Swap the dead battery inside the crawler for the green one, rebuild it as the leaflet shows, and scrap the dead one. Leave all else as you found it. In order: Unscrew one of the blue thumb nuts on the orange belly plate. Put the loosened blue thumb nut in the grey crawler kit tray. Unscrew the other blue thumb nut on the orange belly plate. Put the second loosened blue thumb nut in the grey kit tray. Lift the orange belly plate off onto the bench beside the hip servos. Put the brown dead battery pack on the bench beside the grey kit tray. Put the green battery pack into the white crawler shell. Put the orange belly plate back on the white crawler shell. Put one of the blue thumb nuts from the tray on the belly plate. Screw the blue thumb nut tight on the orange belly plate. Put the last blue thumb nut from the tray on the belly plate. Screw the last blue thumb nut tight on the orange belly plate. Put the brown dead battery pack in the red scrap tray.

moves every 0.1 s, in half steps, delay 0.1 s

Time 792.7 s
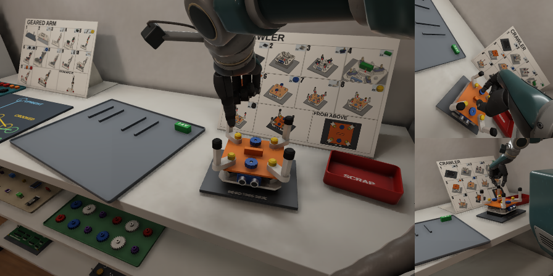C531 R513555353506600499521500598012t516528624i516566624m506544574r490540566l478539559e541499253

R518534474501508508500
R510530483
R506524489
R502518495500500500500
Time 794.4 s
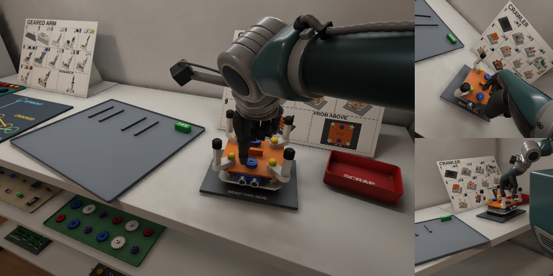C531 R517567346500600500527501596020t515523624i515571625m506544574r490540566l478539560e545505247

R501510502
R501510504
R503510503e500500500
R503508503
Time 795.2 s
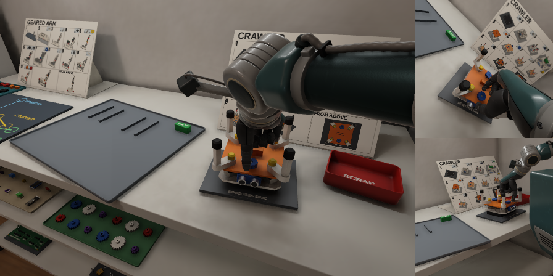C531 R519572347500600499526501596020t515523624i515571625m506544574r490540566l478539560e546507249

R503508503502500499500
R503508503
R503508503
R503508503
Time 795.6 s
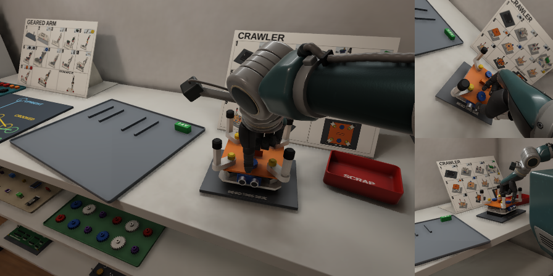C531 R520573348500600500526500596020t515523624i515571625m506544574r490540566l478539560e546508249

R503510503
R503510503
R503508503
R496498500
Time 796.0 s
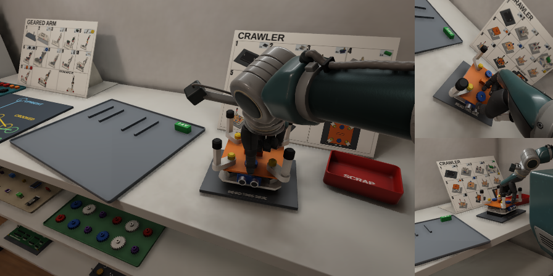C531 R521575349500600501526499597019t515523624i515569625m506544574r490540566l478539560e547509249

R495498498
Ri499502500
hold
hold
hold
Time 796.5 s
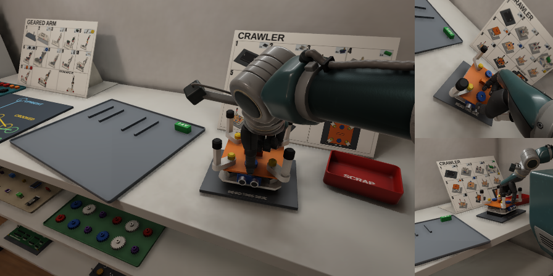C531 R521575348500600500526500596020t515523624i515572625m506544574r490540566l478539560e547509249

Rt500505500i500495500
R497496499499498498500t500510500i500490500
R497496499499494498500t501507499i501493499m500500499r500500499l501500499
R496498501500492500500t502516496i503484496m500500497r500500497l501500497
R496500501500486500500t502524491i504477491
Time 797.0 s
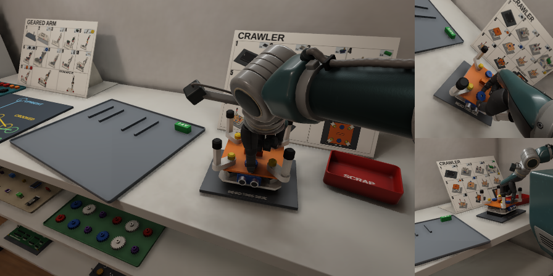C531 R521575348500600500523500597011t515529624i516565625m506544573r490540565l479539559e547509249

R496498501500478500500t502526490i504475490m500500497r500500497l501500497
R497498499500462500500t502527490i504475490m500500497r500500497l501501497
R497500499500448500500m500500497
R496500501500434500500m500500497r500500497l500500498e520556492
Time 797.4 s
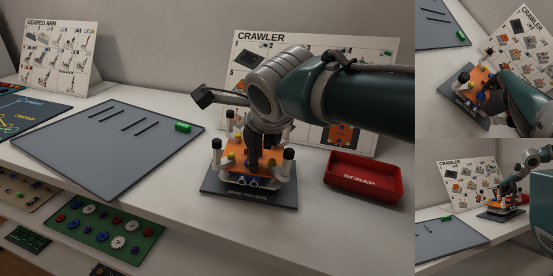C531 R521575348500600500499500600009t515530624i518564625m506544569r490540561l479540555e549513247

R496500501500424500500i502474489m500500497r500500497l500500498e526588505
R496500501500416500500e525612520
R497500499499404498500t506527490m500500497r500501497l500501498e515622548
R497500499499400498500
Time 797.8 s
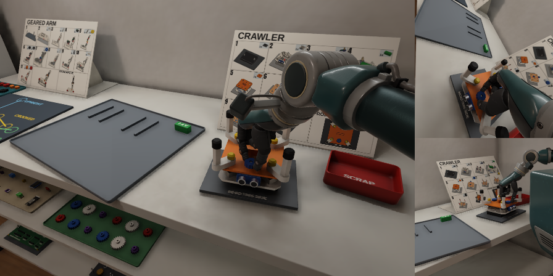C531 R521575348500600500452500588009t513530624i518564625m506544566r490540559l479540553e553527248

R497500499500430500500i502475490m500500497
R496500500500470500500
Rm500501498r500501499l500501499
R497500499
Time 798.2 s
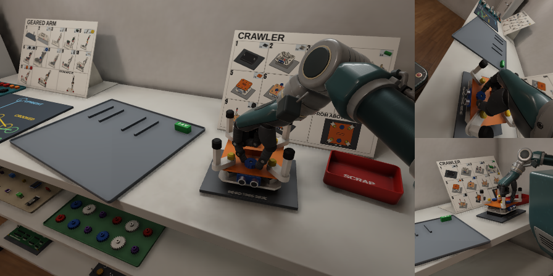C531 R521575348500600500421500562009t515530624i515564625m506544563r490541557l479541552e553539256

hold
Rr499501499
R499500498
hold
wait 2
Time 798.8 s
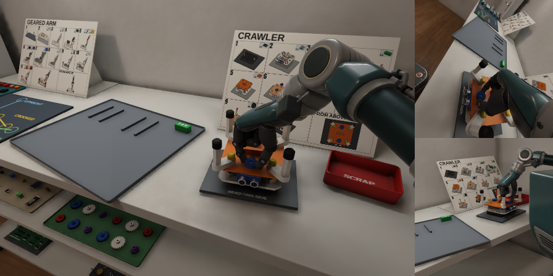C531 R521575348500600500421500562010t515530624i515564625m506545562r490542556l478542551e553539256

hold
R497500499500512500500t502514496i502487496
R497498499500530500500t500499500i500499500
R497498499500558500500i500501500
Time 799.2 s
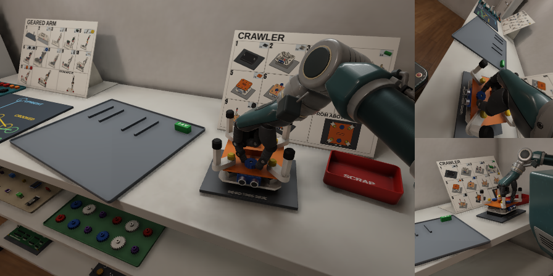C531 R521575348500600500425500566010t515530624i516565625m506545562r490542556l478542551e553538255

R497496499500582500500t500498500i500501500e504464451
R497496499500592500500t500498500i500501500
R498494501502594499500t501497500i500502500
R496496501502594499500i500502500
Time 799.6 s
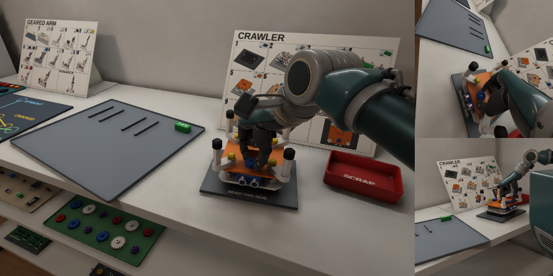C531 R521574348500600499471501596014t515527624i515568626m506545562r490542556l478542551e553531247

R496496501502594499500e488446513
R496498501500594500500t500498500m500499505r500498503l501498502
R496498501500596500500m500498507r500498506l501498505
R496502500500606500500m500498508l500499504e476464574
